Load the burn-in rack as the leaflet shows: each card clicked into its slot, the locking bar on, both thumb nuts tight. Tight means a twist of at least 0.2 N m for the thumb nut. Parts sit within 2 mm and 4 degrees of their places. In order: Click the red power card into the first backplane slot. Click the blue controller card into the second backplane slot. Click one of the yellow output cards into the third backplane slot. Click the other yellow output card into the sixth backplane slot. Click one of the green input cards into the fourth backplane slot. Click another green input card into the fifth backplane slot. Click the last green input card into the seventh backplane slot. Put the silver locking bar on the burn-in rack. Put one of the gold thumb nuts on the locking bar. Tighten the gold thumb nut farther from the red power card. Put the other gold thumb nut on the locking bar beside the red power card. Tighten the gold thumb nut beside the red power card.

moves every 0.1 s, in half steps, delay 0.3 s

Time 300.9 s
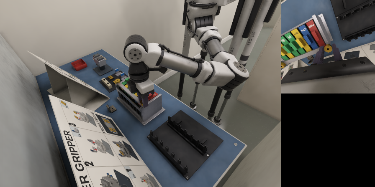C543 R490604345499600500546500411028e572584353

R500500500500500500495
R500500500500500500504
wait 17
R500500500500518500500
R500500500500550500500
R500500500500574500500
R500500500500582500500
R500500500500582500500
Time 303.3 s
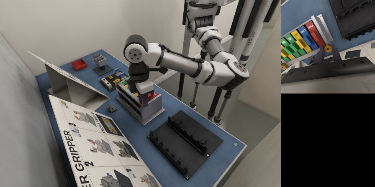C543 R490604345499600500538500408024e572584353

R500500500500582500500
R498500500500582500500
R498500500500582500500
R498500500500582500500
R500500500500584500500
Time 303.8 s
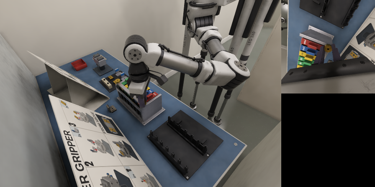C543 R491604345500600501466500406024e572583353

R500500500500584500500
R500500500500582500500
R500500500500582500500
R500500500500582500500
R500500500500582500500
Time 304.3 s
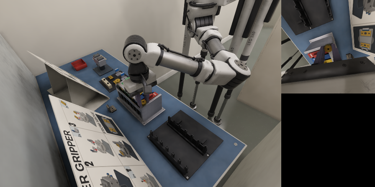C543 R491604345500600501411500454024e572582353

R500500500500582500500
R500500500500584500500
R500500500500584500500
R500500500500582500500
R500500500500582500500
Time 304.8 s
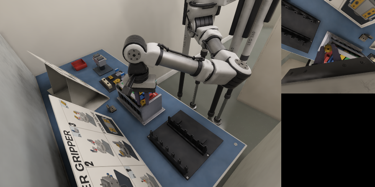C543 R490604345501600500404500527024e572581353

R500500500500582500500
R500500500500564500500
R500500500500532500500
R500500500500510500500
hold
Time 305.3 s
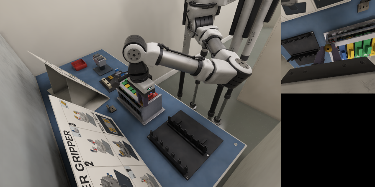C543 R490604345501600500447500585024e573581353

hold
R500500500500500500515
R500500500500500500514
hold
hold
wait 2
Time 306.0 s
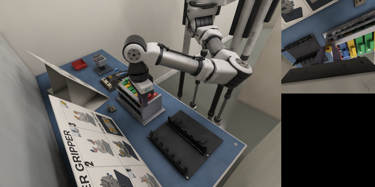C543 R490604345501600500454500589024e573581353

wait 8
R500500500500486500500
R500500500500462500500
R500500500500442500500
R500500500500436500500
R500500500500436500500
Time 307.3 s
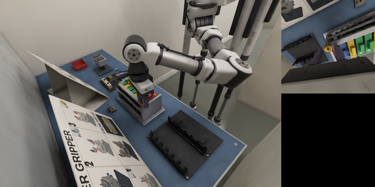C543 R490604345501600500453500588038e573581353

R500500500500436500500
R500500500500436500500
R500500500500436500500
R500500500500436500500
R502500500500436500500
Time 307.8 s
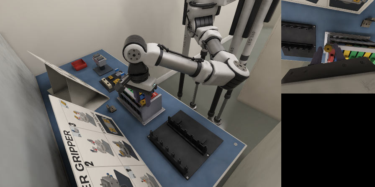C543 R490604345501600500412500548038e572583353

R502500500500436500500
R500500502500436500500
R500500502500436498500
R500500500500438498500
R500500498500436500500
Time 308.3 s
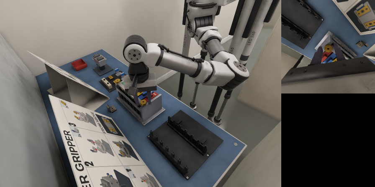C543 R491604345500600500400500492038e572583353

R500500498500436500500
R500500500500436500500
R500500500500436500500
R500500500500436500500
R500500500500436500500
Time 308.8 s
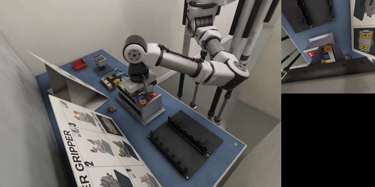C543 R491604345500600501421501439038e572583353

R500500500500436500500
R500500500500438500500
R500500500500438500500
R500500500500436500500
R500500502500436500500
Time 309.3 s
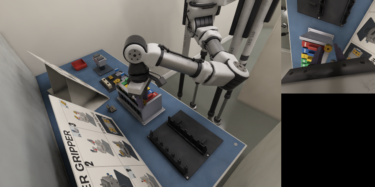C543 R490604345500600501468501405038e572584353

R500500502500436500500
R498500500500436500500
R498500500500450500500
R500500500500474498500
hold
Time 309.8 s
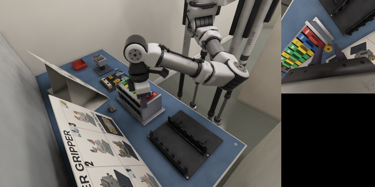C543 R490604345499600500519501402038e572584353

R500500500500500500500
hold
hold
hold
hold
R502500498500500500495
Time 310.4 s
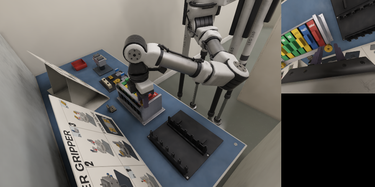C543 R490604345500600500546500411038e572584353

hold
R500500500500500500495
R498500502500500500495
hold
R500500500500500500495
R502500500500500500495
R500500500500500500495
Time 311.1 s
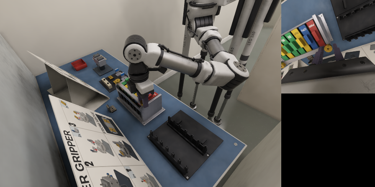C543 R490604345500600500546500411033e572584353

R500500500
R500500500500500500495
R500500500500500500504
R500500500500500500504
hold
hold
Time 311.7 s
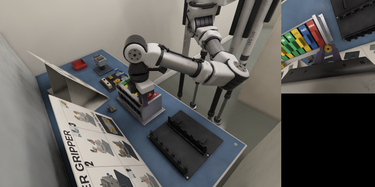C543 R490604345500600500546500411024e572584353

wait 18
R500500500500518500500
R500500500500550500500
R500500500500574500500
R500500500500582500500
R500500500500582500500
R500500500500582500500
R500500500500582500500
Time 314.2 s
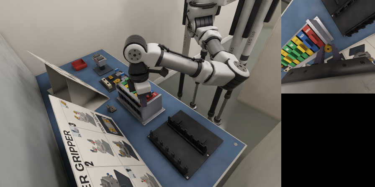C543 R490604345500600500518500402024e572583353

R500500500500584500500
R500500500500584500500
R500500500500582500500
R500500500500582500500
R500500500500582500500
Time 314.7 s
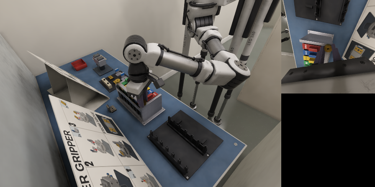C543 R490604345500600500446500416024e572582353

R500500500500582500500
R500500500500582500500
R500500500500582500500
R500500500500584500500
R500500500500584500500
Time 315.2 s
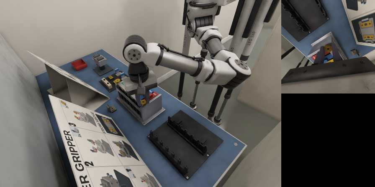C543 R490604345500600500403500475024e572582353

R500500500500582500500
R500500500500582500500
R500500500500582500500
R500500500500582500500
R500500500500564500500
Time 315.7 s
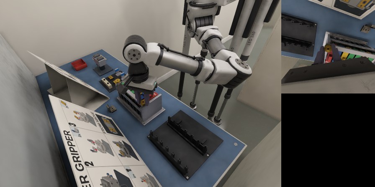C543 R490604345500600500409500541024e573581353

R500500500500534500500
hold
hold
R500500500500500500515
R500500500500500500514
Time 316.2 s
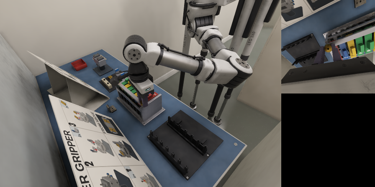C543 R490604345500600500454500589024e573581353

hold
hold
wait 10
R500500500500486500500
R500500500500462500500
R500500500500444500500
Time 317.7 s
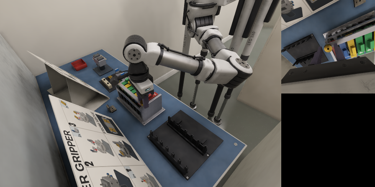C543 R490604345500600500454500589038e573581353

R500500500500436500500
R500500500500436500500
R500500500500436500500
R500500500500436500500
R500500500500436500500
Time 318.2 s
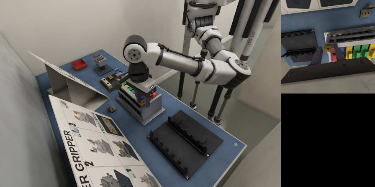C543 R490604345500600500426500568038e572582353

R500500500500436500500
R500500500500436500500
R500500500500436500500
R500500500500436498500
R500500500500436498500
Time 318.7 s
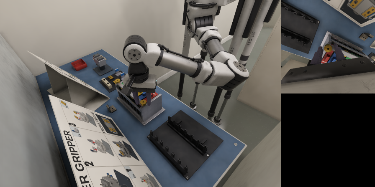C543 R490604345500600500401500516038e572584353

R500500502500436500500
R502500502500436500500
R502500500500436500500
R500500498500436500500
R498500498500436500500
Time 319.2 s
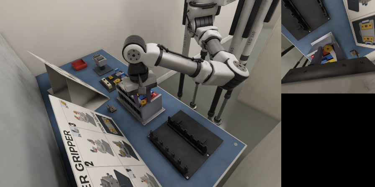C543 R490604345501600500409501459038e571583353

R500500500500438500500
R500500500500438500500
R500500500500436500500
R500500500500436500500
R500500502500436500500
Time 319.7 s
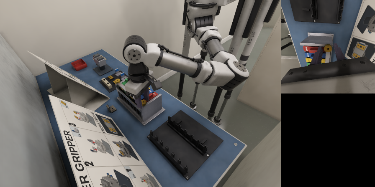C543 R490604345500600501446501416038e572583353

R500500500500436500500
R500500500500436500500
R500500500500436498500
R500500500500436498500
R500500500500450500500
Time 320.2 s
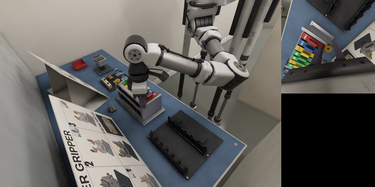C543 R490604345500600501496501400038e572584353

hold
R500500500500494500500
hold
hold
hold
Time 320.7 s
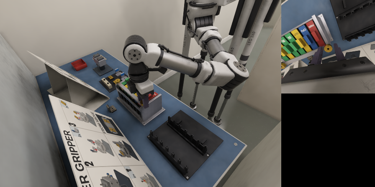C543 R490604345500600500545500411038e572584353

R502500500
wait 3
R500500500500500500495
hold
R500500500500500500495
hold
R500500500500500500495
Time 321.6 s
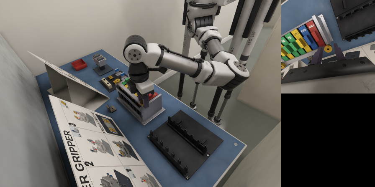C543 R491604345500600500546500411038e572584353

hold
R500500500500500500495
hold
R500500500500500500495
hold
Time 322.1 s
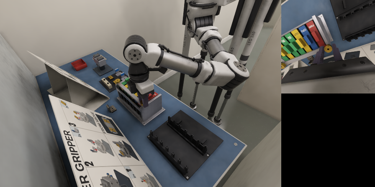C543 R491604345500600500546500411028e572584353

R500500500500500500495
R500500500500500500504
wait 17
R500500500500518500500
R500500500500550500500
R500500500500572500500
R500500500500580500500
R500500500500582500500
R498500500500584500500
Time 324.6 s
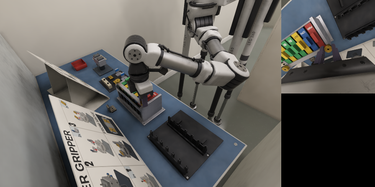C543 R491604345500600500537500407024e572583353

R498500500500584500500
R498500500500582500500
R500500500500582500500
R500500500500582500500
R500500500502582500500
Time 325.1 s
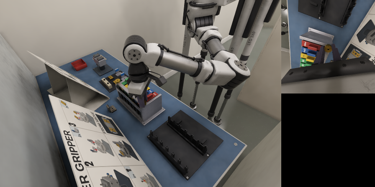C543 R491604345501600500458500409024e572582353

R498500500502582500500
R498500500500584500500
R498500500500584500500
R500500500500582500500
R500500500500582500500
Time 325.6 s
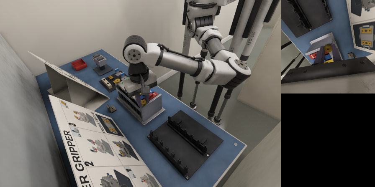C543 R491604345501600500411501454024e572582353

R500500500500582500500
R500500500500582500500
R500500500500582500500
R500500500500582500500
R500500500500584500500
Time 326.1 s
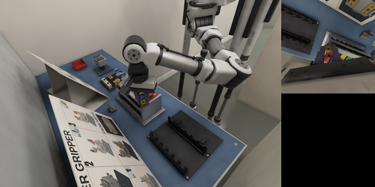C543 R490604345501600500406501534024e573581353

R500500500500566500500
R502500500500532500500
hold
hold
R502500500500500500514e494514501
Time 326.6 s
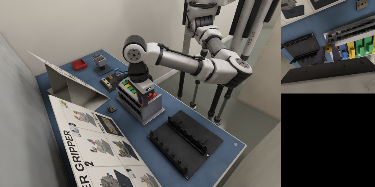C543 R490604345500600499451501587024e573580353

hold
hold
hold
hold
hold
